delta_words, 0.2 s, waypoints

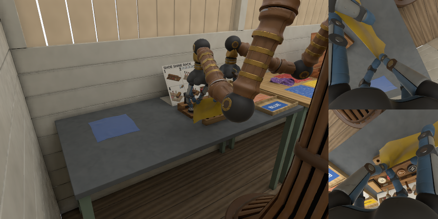R 357 449 1164, 0 100 0, -72 0 70, 0, tips 0 3 175, 123 0 175, 1 22 175, -123 0 175. L 177 450 1059, 0 100 0, 64 0 -77, 0, tips 0 -4 177, 128 0 172, 0 -24 175, -55 0 179. Base. Camera 640, -1 42 91, 100 1 0

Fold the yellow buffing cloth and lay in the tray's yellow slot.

R left 1t500502498i506500495m499496498r494500495 L left 1 open 1t500496498i501500499m500506497r500500500 B499435500
